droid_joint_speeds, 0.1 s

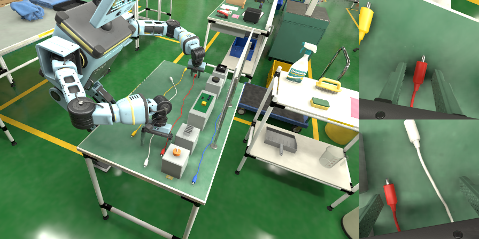R joints 117 44 -87 89 70 -101 128, 584 -339 21, 3 -34 -94, -100 -9 0, 110. L joints 120 46 -93 89 74 -99 138, 569 356 15, -3 34 -94, 100 9 0, 38. Torso joints 305. Base. Camera 837 -934 816, -18 70 -69, 93 34 10

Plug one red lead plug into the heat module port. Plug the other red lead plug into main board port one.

[0.00, -0.01, 0.00, 0.02, -0.03, -0.02, 0.08, 0.36, 0.00, 0.01, 0.00, 0.02, 0.00, -0.01, 0.01, 0.69, 0.000, 0.000, 0.000, 0.00]
